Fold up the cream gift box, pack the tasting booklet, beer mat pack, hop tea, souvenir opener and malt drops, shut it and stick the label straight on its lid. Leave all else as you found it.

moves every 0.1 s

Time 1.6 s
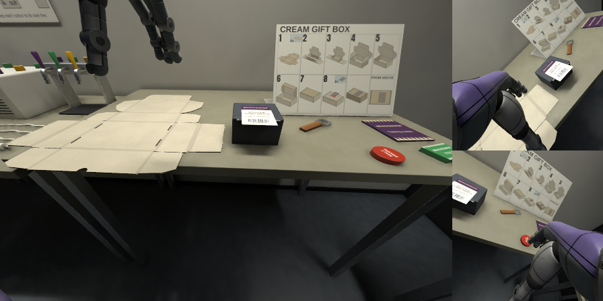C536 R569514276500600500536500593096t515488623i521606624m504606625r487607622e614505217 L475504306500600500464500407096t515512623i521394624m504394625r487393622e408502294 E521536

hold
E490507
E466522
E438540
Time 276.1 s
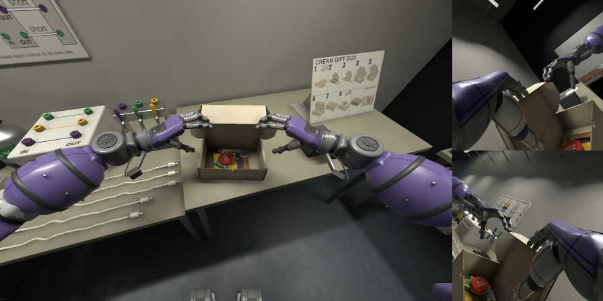C550 R535583333436567537442426533088t515495624i521598625m504598625r488597621e615566245 L479583334566567535441574469088t515504625i521402626m504402625r487403622e389566252 E500550

R523485505496497495500 L477485507497503506500r499500500e489475506
R520486511496497495500r500501500 L481486512497503505500r500499500e494479510
R516487519497499495500r501502500 L485487519497501505500
R513488523498500495500 L488488523497500505500
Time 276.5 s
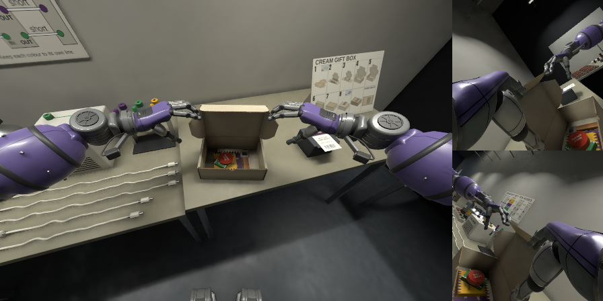C550 R544577338440574531435432535088t515495624i521598625m504598626r487598622e617559249 L470577339561574529434568468088t515504625i521402626m504402625r487402622e387557256 E500550

R512488523498500495500 L489488523498500505500r500499500
R509491528498503497500 L492491529499497503500
R504494537500507500500 L497495538500493500500
R496500533501507502500 L505500533501493498500
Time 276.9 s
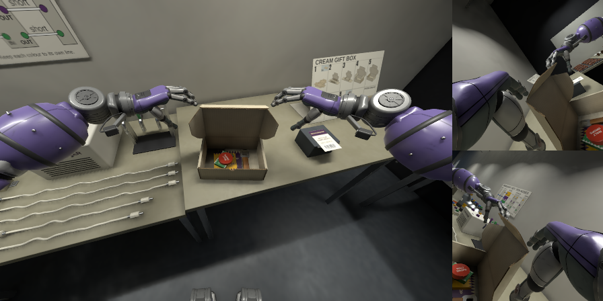C550 R547573351445577532434436539088t515495624i521598625m504598626r488599622e614558259 L466573353557576530433564463088t515504625i521402626m504402625r487401622e391556265 E500550

R488506520502503502500 L513505519502497498500
R488506508502501502500 L513505508
R494502502
hold
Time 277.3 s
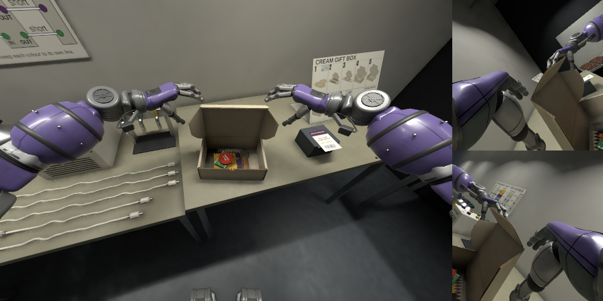C550 R543575357443575535437433540088t515495624i521598625m504598626r488599622e610562263 L471574358557575533435566463088t515504625i521402626m504402625r487401622e395559269 E500550

R500500500
L500501500
hold
hold
L500501500500500499500
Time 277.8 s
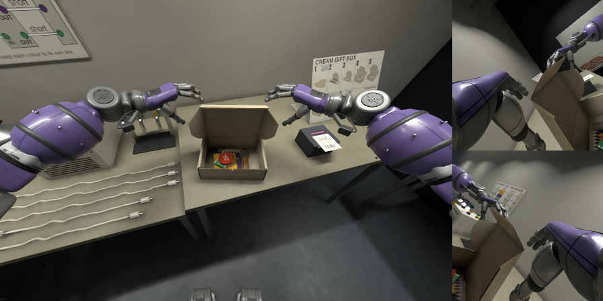C550 R543575357443575535437433540088t515495624i521598625m504598626r488599622e610562263 L471575358557575533435566463088t515504625i521402626m504402625r487401622e395559269 E500550

hold
hold
R499501500 L502500500
R493504500500501499500 L507503499500499501500e499496502
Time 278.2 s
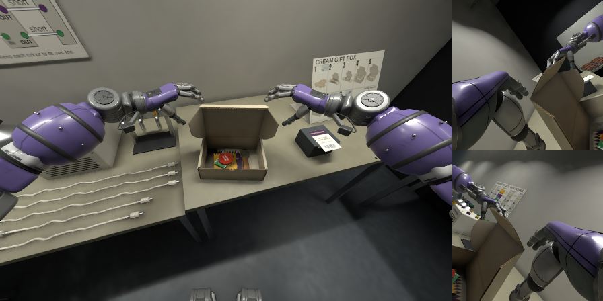C550 R543575357444575535437433540088t515495624i521598625m504598626r488599622e610562263 L471575358558575533435567463088t515504625i521402626m504402625r487401622e395559269 E500550

R487508499500502499500e501498501 L513507498500498501500
R484511494501503502500e501504495 L515512494501496498500
R485515490503504505500 L516515489503495494500
R485515488506506508500 L515515487506494492500
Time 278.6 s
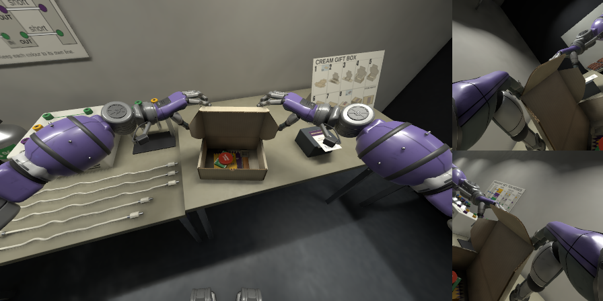C550 R536580354443571541442430541088t515495624i521598625m504598626r488599622e610564261 L478580355559570539441571461088t515504625i521402626m504402625r487401622e395562267 E500550

R485515488508507510500 L515515487507493490500i500500499
R485513489507506510500 L514514488507494490500
R486512489506504508500 L513513488506496492500
R491511490505499506500 L509511489504501494500t501500500i501500500
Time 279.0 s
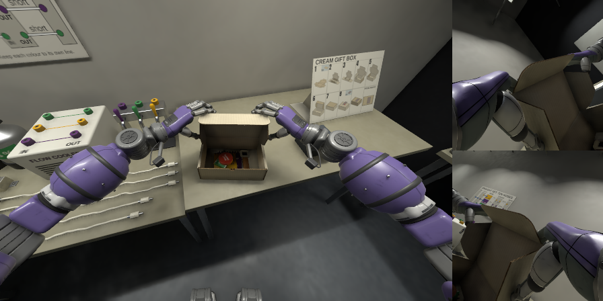C550 R530585349437558552455419537089t514495624i521599625m504598626r488599622e605577252 L483585350564558550454581464088t513505624i520401625m504402625r487401622e400577258 E500550

R496511490503493504500t502501500 L504511490503507496500
R498512490502487503500i501499500 L501511490502513497500
R499511491501485502500 L501511491501515498500t503500500i500501501
R500507495500490500500 L501507495500510499500
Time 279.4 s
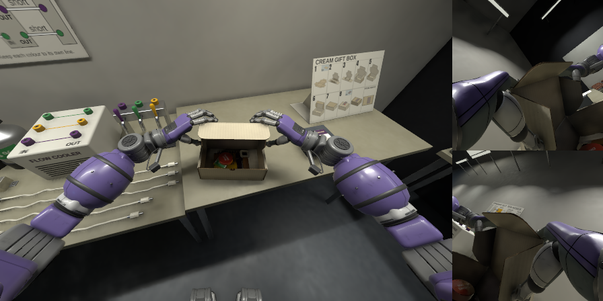C550 R530589345427555541452416527088t514495624i522599625m504598626r488599622e599584251 L484589346574555539452584475089t514505624i521400625m504402625r487401622e406583256 E500550

Li500502501
Rt503500501
L500501500t503499501
L500502499499500501500i500503501
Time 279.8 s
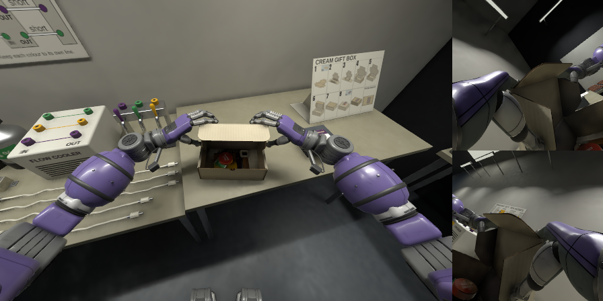C550 R530589345427555540451417526089t515495625i522598625m504598626r488599622e599583252 L484589346575555538451584475090t515506624i521401625m504402625r487401622e407584257 E500550

R500503494497500496500t502501500i499499501 L499504494497500505500i500503500
R501506489494501491500 L499506490495499510500t503498500
R502509488493503488500e525475496 L498509488494497512500t500494501m500501500r500504500e475474501
R502512489492504486500i500499500 L498513489493496514500t499492501i500501501m500502500r500505500
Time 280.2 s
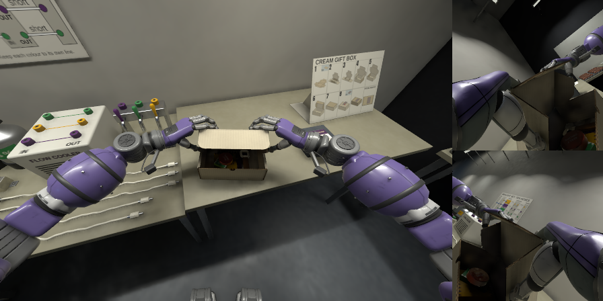C550 R531593340437569537441427535088t517496625i521599626m504598626r488599622e606577250 L483593341564568535440573468085t515502625i521403625m504402625r487404622e399577257 E500550

R502518490491503485500t500500499 L497518490492497515500i500503501m500503500r500505500
R503517491492502487500t499500500 L497520492492498514500m500503500
R508496491497500493500t498499500 L498514496495499509500
R512472488501498501500 L499505498498500503500t500507499i500499500m500497500r500494500
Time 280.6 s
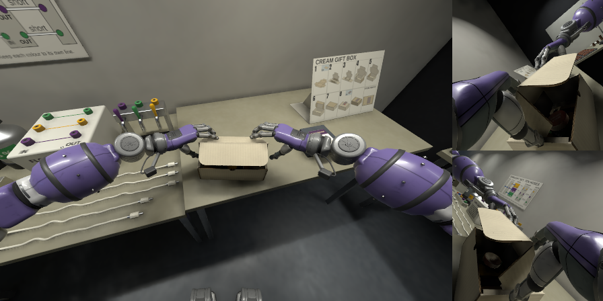C550 R534595336448579532432439541088t515495624i521598626m504598626r488599622e613566251 L482600338552580530430560460079t515498626i521402625m504405625r487407622e393565260 E500550

R508470476502497504500
R502479465502498503500 Li500501500
R497490459e516478473
R493497456e514477474 Li500503500
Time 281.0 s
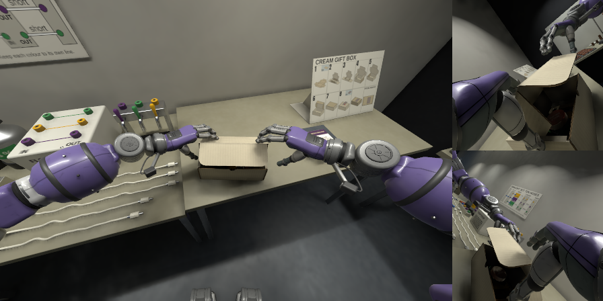C550 R534587320445577533433436538088t515495625i521598626m504598626r488599622e620558240 L482600338551581529430559460089t515504625i521400625m504402625r487401622e393565260 E500550

R486503458e509485479
R480509462e505492487 Li500503501
R475513474 Li501504501
R471517484
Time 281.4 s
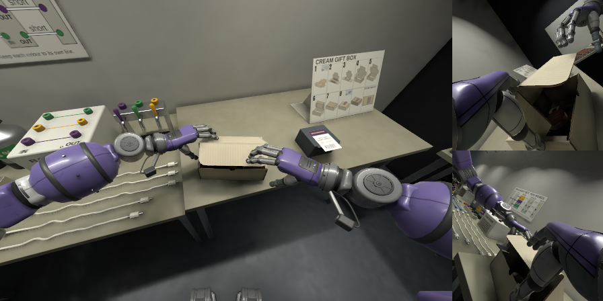C550 R525591306445577533434436539088t515495625i521598626m504598626r488599622e623553235 L482600338551581529430559460089t515505625i521400625m504402625r487401622e392565260 E500550

R472516491
R475513493 Li501504501
R478512493
R480514494 L500501500i500505501
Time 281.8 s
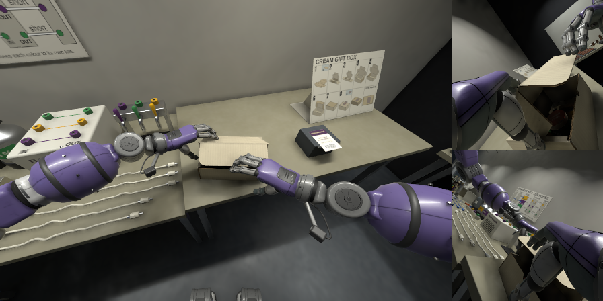C550 R514597303445577533434436538088t515495625i521598626m504598626r488599622e621552247 L482600338551581529430559460089t515505625i521400625m504402625r487401622e392564260 E500550

R483521506
R488527521
R494523529
R498518530r499500500
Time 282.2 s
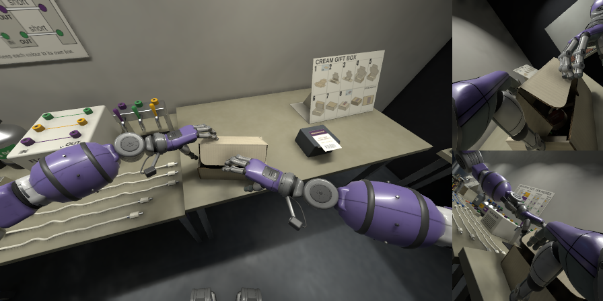C550 R509606312444577532433436538088t515495625i521598626m504598626r489598621e615562253 L482600338551581529430559460088t515505625i521402625m504402625r487401622e392565260 E500550

R501512518 L499505498499501502500i500504501
R502509503 L499511495498501504500
R501508494r498501500 L499514494498501504500
R501507491 L500517494
